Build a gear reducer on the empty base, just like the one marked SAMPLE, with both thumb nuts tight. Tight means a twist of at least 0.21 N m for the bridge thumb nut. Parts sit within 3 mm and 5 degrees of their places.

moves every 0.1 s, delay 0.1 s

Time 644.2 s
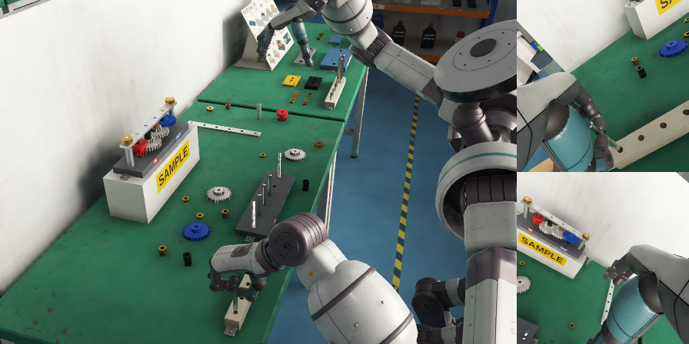C533 R519625594500600499407500536119t521487652i530630654m506630655e596640660 L487697436491600503594510469000t524458633i528433636m509446584e592697356

Lm500500496
L500500500
hold
Lm500498499
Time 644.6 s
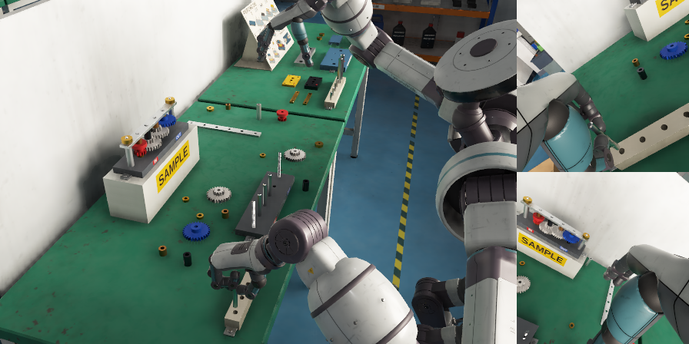C533 R519625594500600499407500536119t521487652i530630654m506630655e596640660 L487695436491600503594510469000t524458633i528433636m509446580e592696356

L501499505
L503498514500501500500
L505496524500502500500
L507494533500503500500
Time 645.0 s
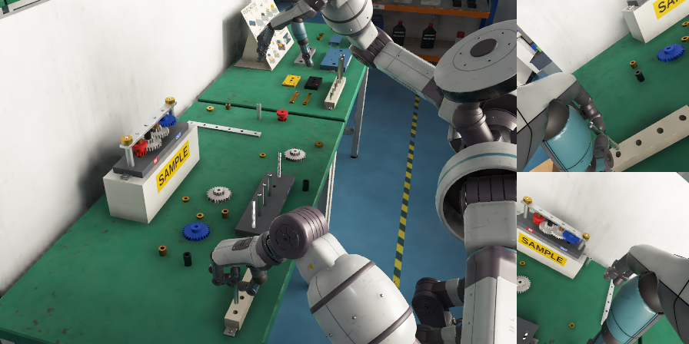C533 R519625594500600500407500536119t521487652i530630654m506630655e596640660 L488695439491600503594510468000t524458633i528433636m509444579e591695356

L508492540500504500500
L508491545500504500500
L509491547500505500500
L509492548501506500500
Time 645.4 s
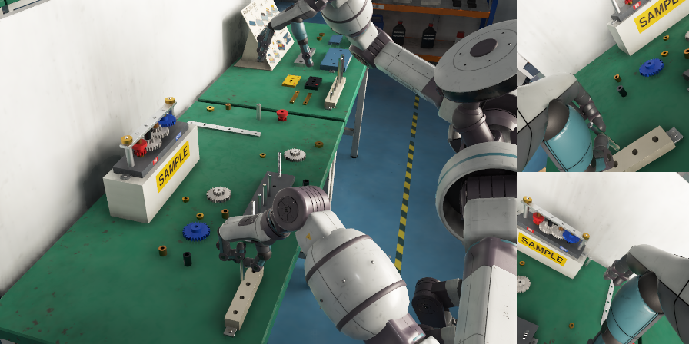C533 R519625594500600500407500536119t521487652i530630654m506630655e596640660 L492692457491600503592509462000t524458633i528433636m509444579e581676355

L509491548501506500500
L509491548501506500500
L510491548501506500500e479430513
L510492548501506500500
